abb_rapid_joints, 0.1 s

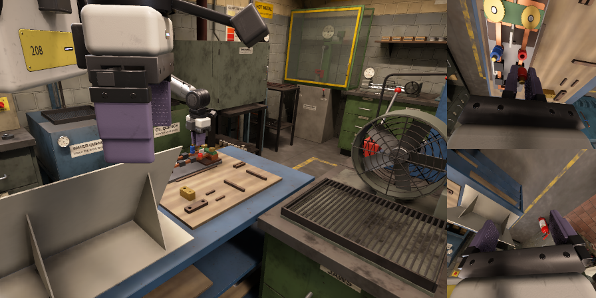R joints 37 72 -25 135 89 -110 54, 347 -356 428, 0 0 -100, 0 -100 0, 94. L joints 16 68 -46 107 60 -71 -104, 367 425 132, 0 0 -100, 67 -75 0, 17. Torso joints 558. Base. Camera 411 -615 510, 5 93 -37, 100 -5 3
T_ROB_R: MoveAbsJ [37.4,71.7,-24.8,134.6,89.1,-110.1,54.0], vmax, fine, tool0;
T_ROB_R: g_MoveTo 94.0;
T_ROB_L: MoveAbsJ [15.5,68.2,-46.3,107.5,59.6,-70.7,-103.8], vmax, fine, tool0;
T_ROB_L: g_MoveTo 16.6;
Set_torso [558.5];
Set_base [0.0,0.0,0.0];

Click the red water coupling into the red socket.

T_ROB_L: MoveAbsJ [15.5,67.2,-46.6,105.3,59.1,-69.8,-105.0], vmax, fine, tool0;
T_ROB_L: g_MoveTo 0.0;
Set_base [-0.1,0.0,0.0];
